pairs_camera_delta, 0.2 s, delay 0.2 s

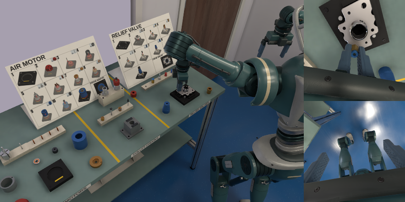R 586 -227 1249, -5 71 70, 99 -4 12, 110. L 142 -70 1321, -5 72 69, 8 70 -71, 13. Base. Camera 920, 5 -71 -70

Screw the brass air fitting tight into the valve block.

R: position x=+0 y=+0 z=+0 | L: position x=+0 y=+1 z=+1 rotation rx=-2.3 ry=+30.7 rz=+30.0 grip=-4 | base forward=+0 left=+0 turn_left=+0.0
